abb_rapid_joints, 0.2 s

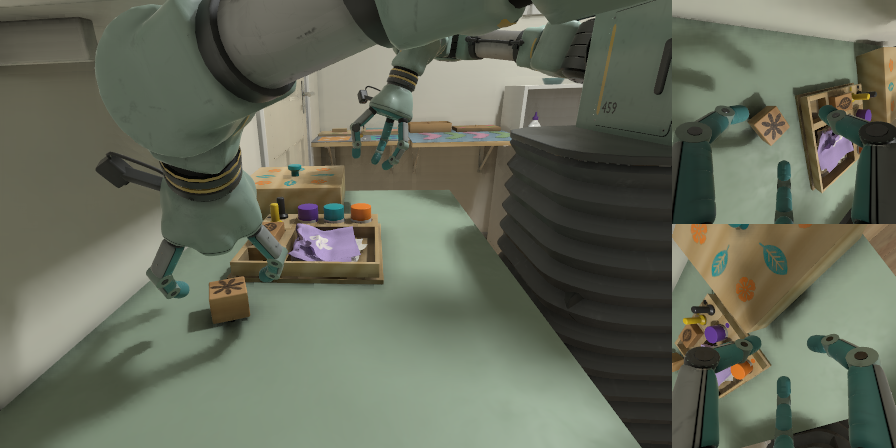R joints 108 57 -105 131 -126 84 33, 457 -221 119, 36 13 -93, -87 -31 -38, 60, tips 0 -38 147, 33 19 146, -33 19 146. L joints 98 44 -111 78 -67 54 -63, 630 200 81, 25 -56 -79, 32 -72 62, 89, tips 0 52 147, 45 -27 147, -46 -27 147. Torso joints 261. Base. Camera 455 566 261, 10 -93 -35, -99 -10 -3
T_ROB_R: MoveAbsJ [107.5,56.8,-104.9,130.9,-125.8,83.7,33.1], vmax, fine, tool0;
T_ROB_R: g_MoveTo 59.8;
T_ROB_R: Set_thumb [0.0,-37.7,146.6];
T_ROB_R: Set_index [33.0,19.1,146.4];
T_ROB_R: Set_middle [-32.9,18.7,146.4];
T_ROB_L: MoveAbsJ [97.7,44.1,-111.1,78.2,-67.0,53.9,-63.0], vmax, fine, tool0;
T_ROB_L: g_MoveTo 89.5;
T_ROB_L: Set_thumb [0.0,52.3,146.8];
T_ROB_L: Set_index [45.4,-26.5,146.9];
T_ROB_L: Set_middle [-46.2,-26.6,146.7];
Set_torso [261.1];
Set_base [0.0,0.0,0.0];

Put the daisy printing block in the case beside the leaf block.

T_ROB_R: g_MoveTo 59.9;
T_ROB_R: Set_thumb [0.0,-37.8,146.5];
T_ROB_R: Set_index [33.2,19.1,146.3];
T_ROB_R: Set_middle [-33.3,18.8,146.3];
T_ROB_L: MoveAbsJ [97.2,43.7,-111.0,77.9,-67.1,53.4,-62.7], vmax, fine, tool0;
T_ROB_L: g_MoveTo 83.7;
T_ROB_L: Set_thumb [0.0,48.3,146.8];
T_ROB_L: Set_index [41.4,-23.5,146.9];
T_ROB_L: Set_middle [-42.2,-24.6,146.7];
Set_base [0.1,-0.1,0.0];
